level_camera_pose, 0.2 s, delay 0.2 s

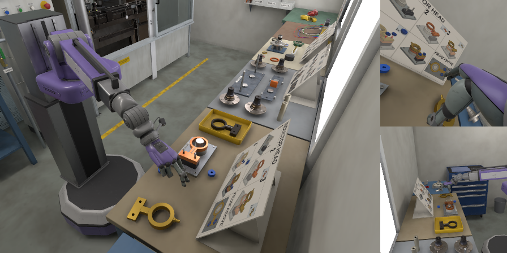R -29 618 507, 20 96 -20, 70 -28 -66, 93, tips 15 -8 122, 24 102 119, 6 104 123, -9 31 79, -18 32 70. Camera 1594, 3 62 78, 100 -4 0
R493654377520596480570472434093t500500500i500500500m500500500r500500500l500500500

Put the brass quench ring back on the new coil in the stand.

R484665357502600498564497423093t500499500i500501500m500501500l500500501
